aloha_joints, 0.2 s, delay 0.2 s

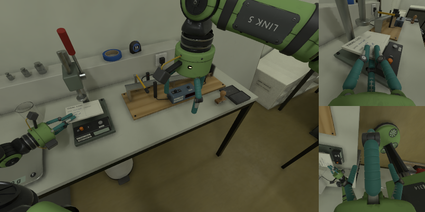R joints 110 4 -85 78 -72 99 -104, 445 54 323, 0 0 -100, 0 -100 0, 102. L joints 40 92 -105 83 -115 -64 48, 403 521 101, 95 -29 -12, -20 -84 50, 14. Torso joints 696. Camera 127 26 607, 66 22 -72, 32 -95 0
[0.693, 1.605, -1.839, 1.446, -2.001, -1.109, 0.836, 0.13, 1.912, 0.071, -1.491, 1.367, -1.255, 1.735, -1.807, 1.00, 0.696]

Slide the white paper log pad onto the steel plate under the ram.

[0.682, 1.480, -1.830, 1.249, -2.014, -1.118, 0.917, 0.00, 1.912, 0.072, -1.491, 1.369, -1.254, 1.735, -1.806, 1.00, 0.696]
